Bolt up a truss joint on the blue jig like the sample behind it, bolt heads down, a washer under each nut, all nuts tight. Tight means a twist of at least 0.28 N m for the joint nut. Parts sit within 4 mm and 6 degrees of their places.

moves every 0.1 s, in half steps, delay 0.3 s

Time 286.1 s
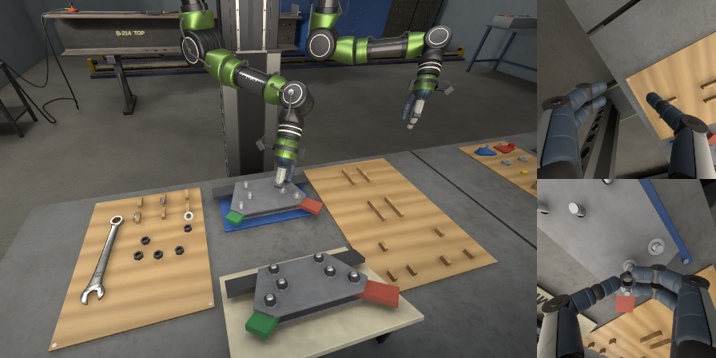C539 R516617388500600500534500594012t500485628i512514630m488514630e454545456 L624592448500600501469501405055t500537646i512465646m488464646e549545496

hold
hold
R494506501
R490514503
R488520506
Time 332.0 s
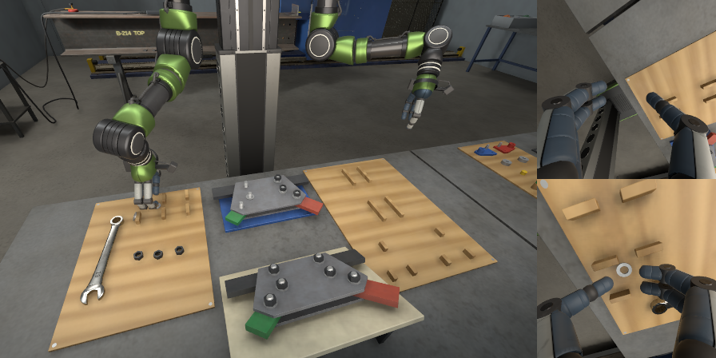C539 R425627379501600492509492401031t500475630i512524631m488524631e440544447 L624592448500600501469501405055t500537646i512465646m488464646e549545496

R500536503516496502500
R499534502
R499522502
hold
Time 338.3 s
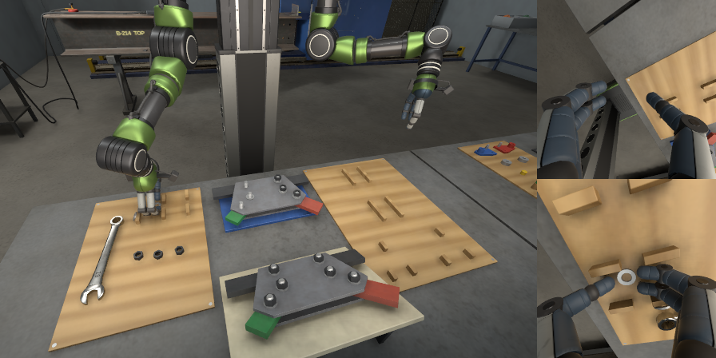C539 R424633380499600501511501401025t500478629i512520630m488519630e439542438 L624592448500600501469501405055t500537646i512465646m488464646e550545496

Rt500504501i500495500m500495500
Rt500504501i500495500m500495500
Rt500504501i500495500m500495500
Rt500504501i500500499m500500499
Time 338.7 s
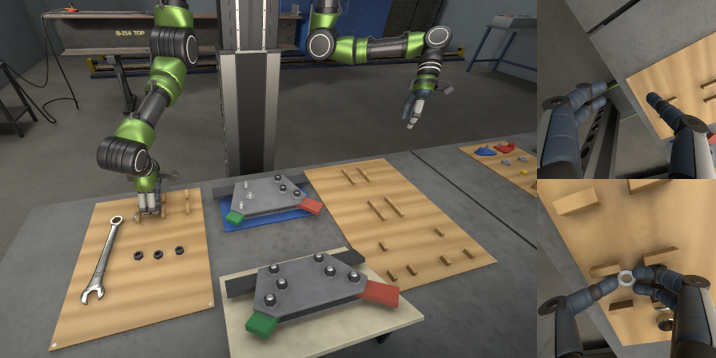C539 R424634380500600501511501401015t500482629i512514631m488514631e439542438 L624592448500600501469501405055t500537646i512465646m488464646e550545496

Ri500501499m500501499
Rt500501499i500497498m500497498
R500504500t500503498i500493497m500493497
R500498500t500505497i500491496m500491496
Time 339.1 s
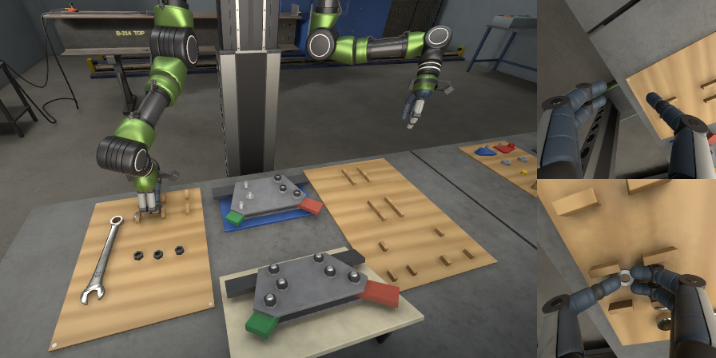C539 R424633380499600501511501401011t500485629i512514631m488513631e439542439 L624592448500600501469501405055t500537646i512465646m488464646e550545496

R499492502t500507496
R499488502
R499482502i500493497
R500480503m500494497
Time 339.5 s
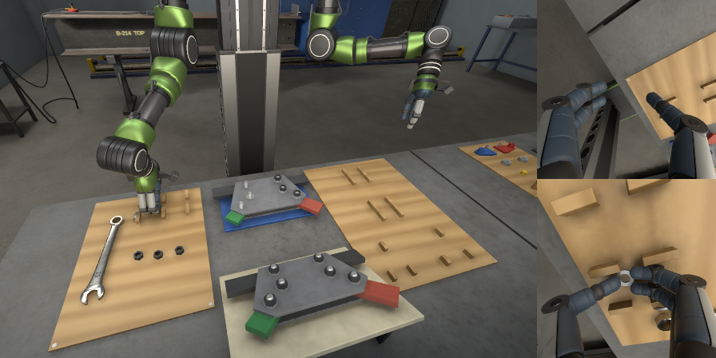C539 R425633379500600501511501401010t500484629i512512631m488511631e439542439 L624592448500600501469501405055t500537646i512465646m488464646e550545496

R502484501
R502490501
hold
hold
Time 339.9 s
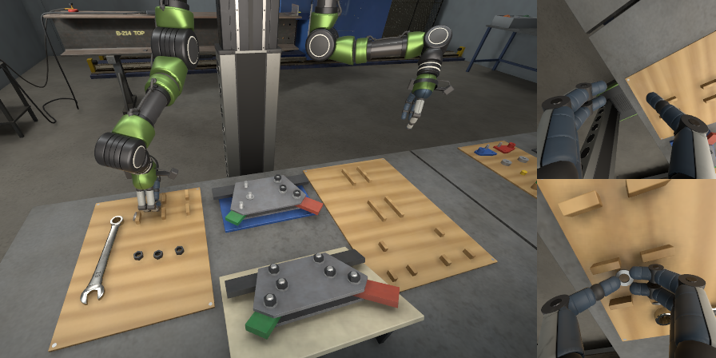C539 R424631379500600500511500401010t500484629i512512631m488511630e439542440 L624592448500600501469501405055t500537646i512465646m488464646e549545496

hold
hold
R499496504484500501500
R501486506469500505500
R501462508464502506500
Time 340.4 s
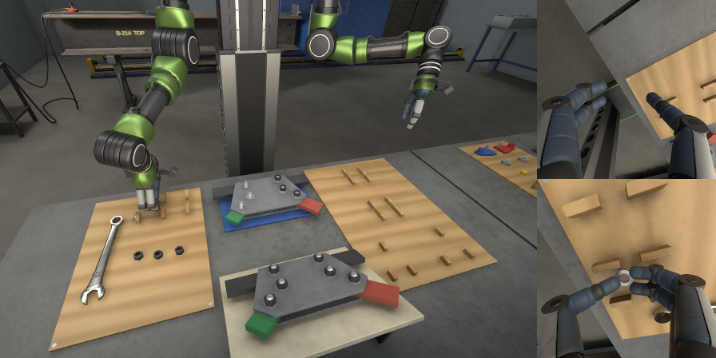C539 R425630379500600500511500401010t500484629i512512631m488511631e440542441 L624592448500600501469501405055t500537646i512465646m488464646e549545496

R506434509467502505500
R529418514472508502500
R560420519475516497500
R595442526483524490500
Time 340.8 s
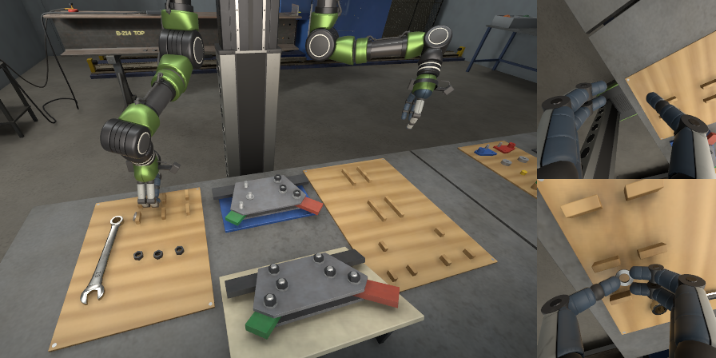C539 R425626379497599484511485402010t500484629i512512631m488511631e442545453 L624592448500600501469501405055t500537646i512465646m488464646e549545496

R618466531489532485500
R630486535498536482500
R636498536504538481500
R641502537511538481500
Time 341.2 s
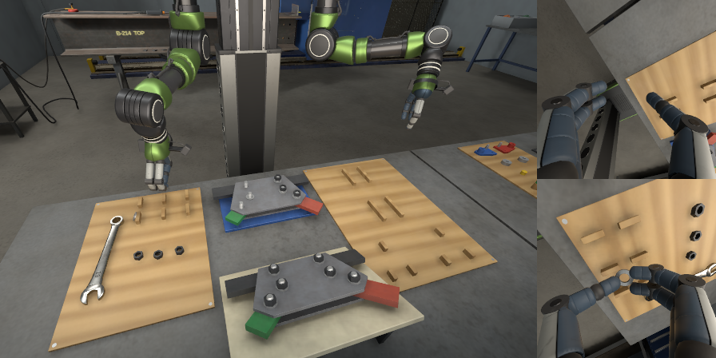C539 R435616382497597474502474403010t500484629i512512631m488511631e443545463 L624592448500600501469501405055t500537646i512465646m488464646e549545496

R642502538517538483500
R644500537525538486500
R642500538530538489500
R635498535533538495500
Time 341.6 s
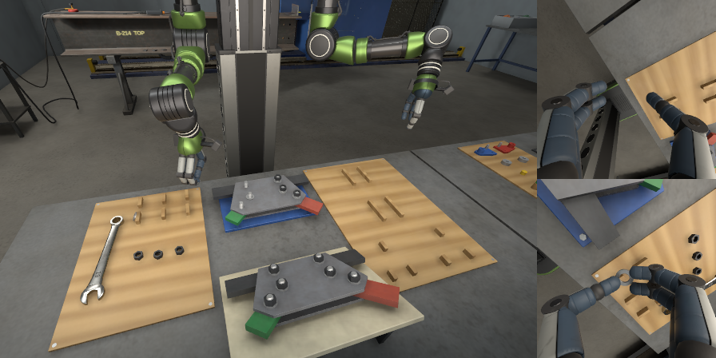C539 R456615387501597476480477405010t500484629i512512631m488511631e443545469 L624592448500600501469501405055t500537646i512465646m488464646e550545496

R621498533534534500500
R584498523526524501500
R548498515
R519500508
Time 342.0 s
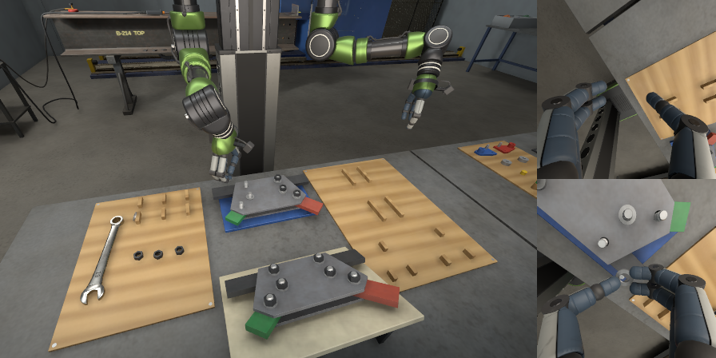C539 R481615393501600493458494410010t500484629i512512631m488511631e444545462 L624592448500600501469501405055t500537646i512465646m488464646e550545496

hold
Rt500508495m500495498
hold
R500500500
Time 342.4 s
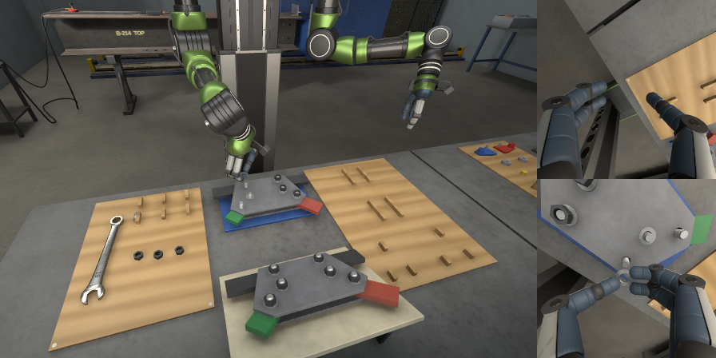C539 R487615395500600499452499412010t500484629i512512631m488511631e446545459 L624592448500600501469501405055t500537646i512465646m488464646e549545496

R504506495
R507514490
R511518488
R512518487
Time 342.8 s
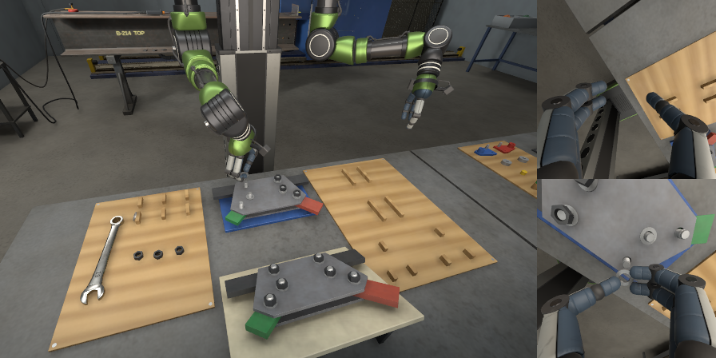C539 R487615395500600500452500412010t500484628i512512631m488511631e446545459 L624592448500600501469501405055t500537646i512465646m488464646e549545496

R507516490
R502514497t500508496i500492495
R500510500
hold
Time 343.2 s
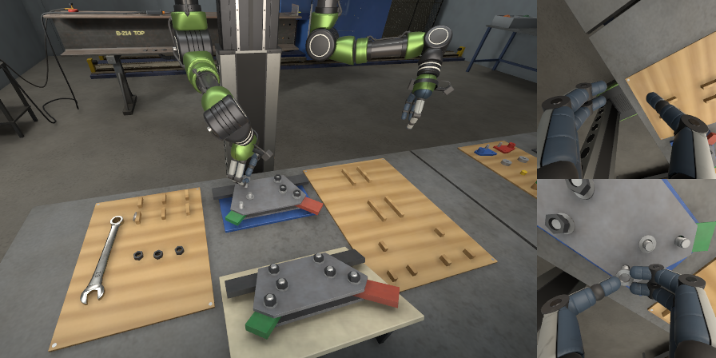C539 R489618393500600500452500412010t500484628i512512631m488511631e447545455 L624592448500600501469501405055t500537646i512465646m488464646e549545496

hold
hold
hold
R496500502
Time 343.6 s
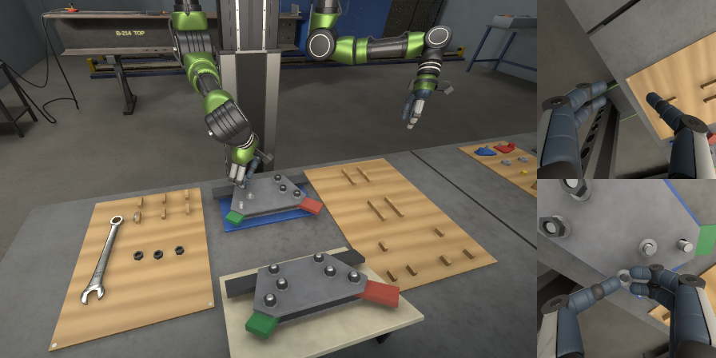C539 R489620393500600500452500412010t500484629i512512631m488511631e447545455 L624592448500600501469501405055t500537646i512465646m488464646e549545496

R496502502
R493502503
R496504502
R495504504
R495504504
R495504504
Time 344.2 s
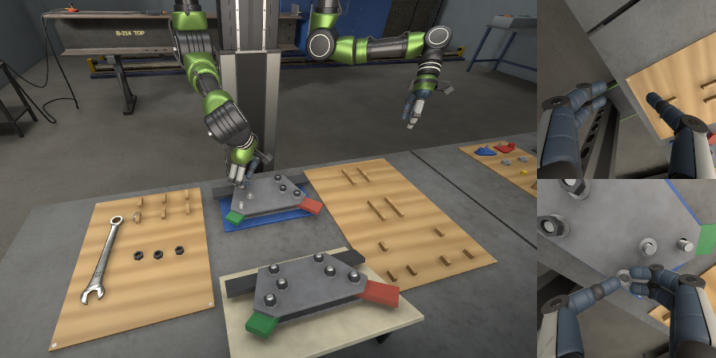C539 R488620393500600500452500412010t500484629i512512631m488511631e447545455 L624592448500600501469501405055t500537646i512465646m488464646e549545496

R495506504
R496508502
R496510502
R499514502
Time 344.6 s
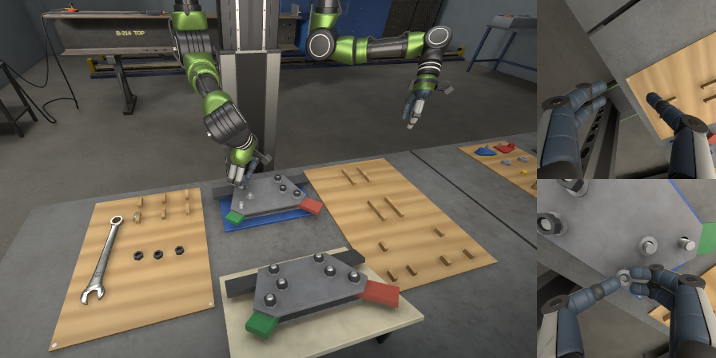C539 R488621393500600500453500412010t500484628i512512631m488511631e447545455 L624592448500600501469501405055t500537646i512465646m488464646e549545496

R499518502
R499522502
R497526500i500492496m500493496
R497524500
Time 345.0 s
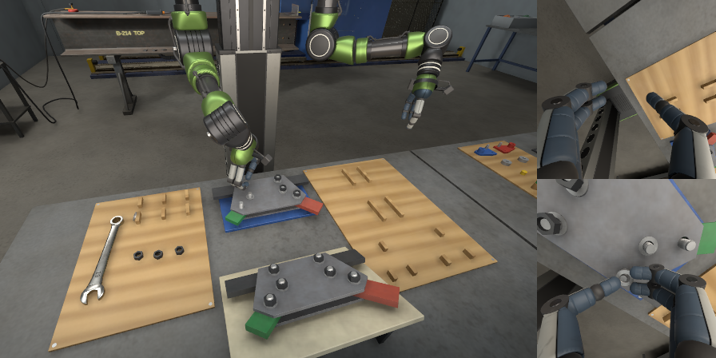C539 R488621393500600500453500412010t500484627i512513631m488511631e447545455 L624592448500600501469501405055t500537646i512465646m488464646e550545496

Rt500503501i500495499m500496499
hold
hold
hold
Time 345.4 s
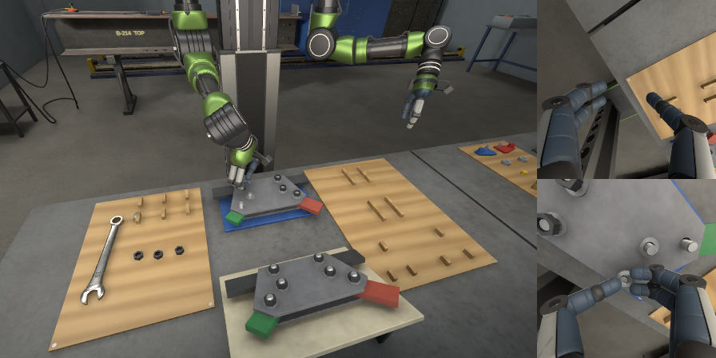C539 R488621393501600500453500412009t500485626i512512630m488510630e448545454 L624592448500600501469501405055t500537646i512465646m488464646e550545496

R496514502
R496508502
R496502502
R496498502t500502501i500496499m500497499
R496494502
R498492503
hold
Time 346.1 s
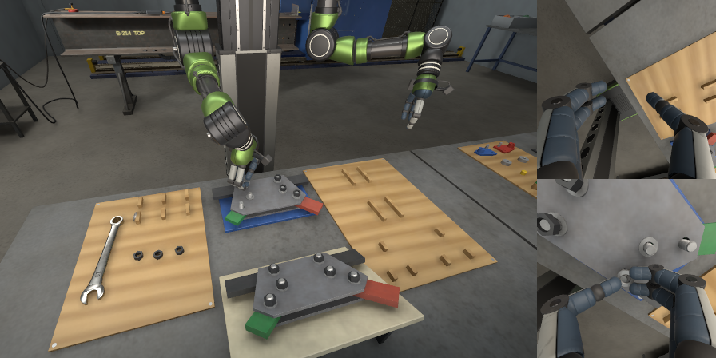C539 R488621393500600500453500412009t500485627i512512630m488510630e447545455 L624593448500600501469501405055t500537646i512465646m488464646e550546496

Ri500498499m500499499
R499498502
hold
hold
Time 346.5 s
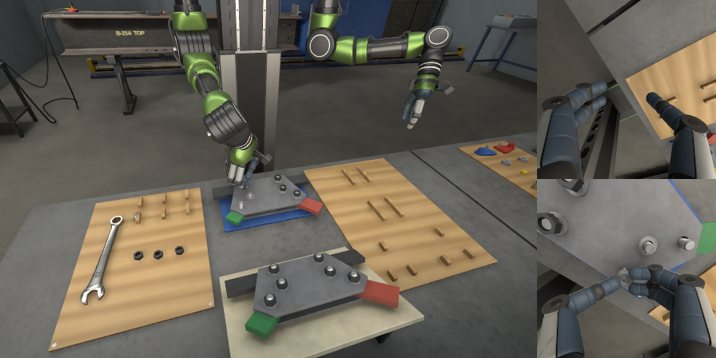C539 R488620393500600500452500412008t500484628i512511630m488509630e447545455 L624592448500600501469501405055t500537646i512465646m488464646e550546496

R500498500
R502498501
hold
R502500501
R499502502
Rt500504498i500498500m500499500
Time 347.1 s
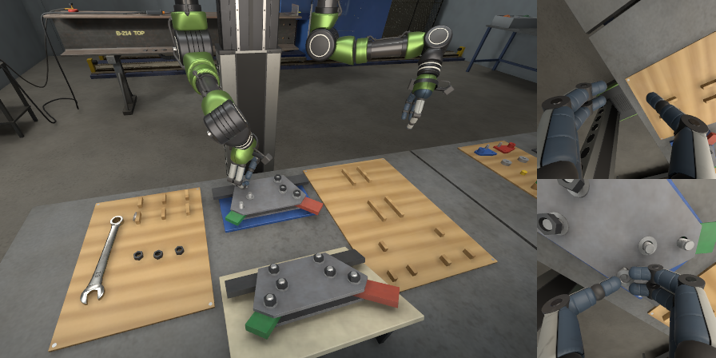C539 R488620393500600500452500412008t500485628i512511630m488510630e447545455 L624592448500600501469501405055t500537646i512465646m488464646e549545496

R496504502
R496504502
R496504502
R496504502
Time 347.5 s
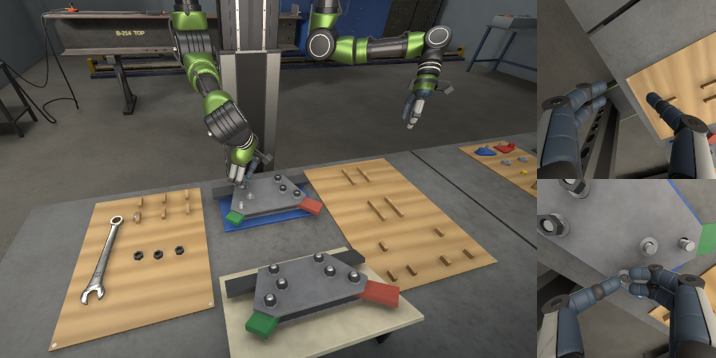C539 R489620393500600500452500412008t500485628i512511631m488510630e447545455 L624592448500600501469501405055t500537646i512465646m488464646e549545496

hold
hold
R498498503
R498494503
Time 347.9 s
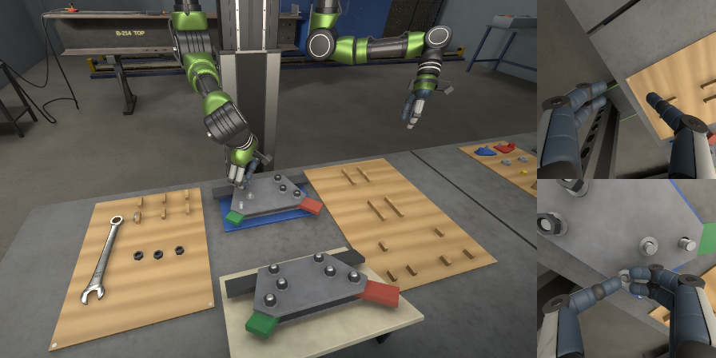C539 R488621393500600500453500412008t500485628i512512631m488510631e447545455 L624592448500600501469501405055t500537646i512465646m488464646e549545496

R499492502
R501488498
R504490498
R505492496
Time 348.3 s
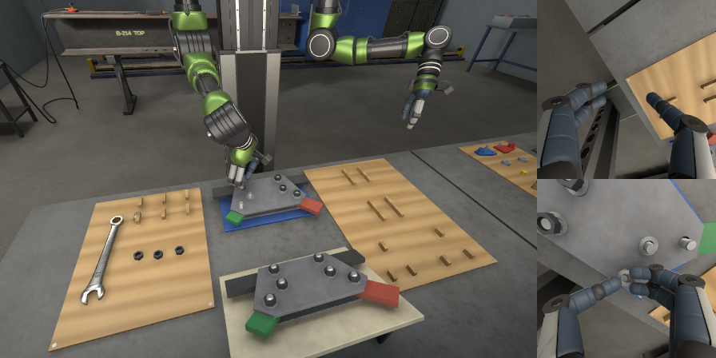C539 R488621393500600500452500412008t500485628i512512631m488510631e447545455 L624592448500600501469501405055t500537646i512465646m488464646e549545496

hold
hold
R500498500
hold
